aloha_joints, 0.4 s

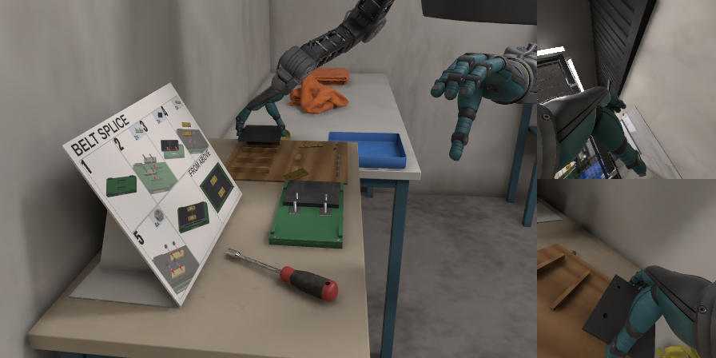R joints -38 46 6 123 5 -65 71, 345 -445 50, 0 0 -100, 75 -66 0, 96, tips 16 -17 120, 21 111 121, 4 111 123, -13 111 119. L joints -9 46 -15 129 -44 -52 78, 539 325 299, 79 22 -57, -55 -15 -82, 96, tips 15 12 123, 21 -106 124, 4 -106 125, -13 -107 122. Torso joints 553. Base. Camera 1045 698 479, -49 -78 -39, -84 54 -2
[-0.166, 0.795, -0.255, 2.259, -0.771, -0.916, 1.368, 1.00, 0.015, 0.012, 0.123, 0.021, -0.106, 0.124, 0.004, -0.106, 0.125, -0.013, -0.107, 0.122, -0.664, 0.798, 0.113, 2.148, 0.080, -1.137, 1.246, 1.00, 0.016, -0.017, 0.120, 0.021, 0.111, 0.121, 0.004, 0.111, 0.123, -0.013, 0.111, 0.119, 0.553, 0.000, 0.000, 0.000]

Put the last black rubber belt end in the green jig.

[-0.165, 0.794, -0.256, 2.259, -0.771, -0.916, 1.367, 1.00, 0.015, 0.012, 0.123, 0.021, -0.106, 0.124, 0.004, -0.106, 0.125, -0.013, -0.107, 0.122, -0.667, 0.823, 0.101, 2.156, 0.097, -1.104, 1.212, 1.00, 0.014, -0.001, 0.124, 0.021, 0.101, 0.125, 0.004, 0.104, 0.124, -0.013, 0.109, 0.120, 0.553, 0.000, 0.000, 0.000]
